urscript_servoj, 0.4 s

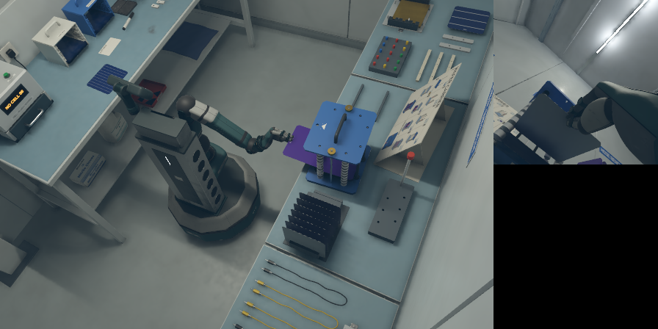R joints 89 -1 128 -80 -2, 83 -532 84, 0 -99 10, 2 10 99, 0, tips 15 41 124, 23 51 126, 5 50 125. Torso joints 116. Base. Camera -812 -1013 1564, 41 34 -85, 43 -89 -16
servoj([1.5535, -0.0094, 2.2370, -1.4040, -0.0313])
rq_move(255)
set_thumb([0.015, 0.041, 0.124])
set_index([0.023, 0.051, 0.126])
set_middle([0.005, 0.050, 0.125])
set_torso([0.116])
set_base([0.000, 0.000, 0.0000])

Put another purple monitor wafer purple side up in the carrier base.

servoj([1.5559, 0.0547, 2.1569, -1.3412, -0.0282])
set_thumb([0.017, 0.062, 0.115])
set_index([0.020, 0.039, 0.121])
set_middle([0.005, 0.040, 0.119])
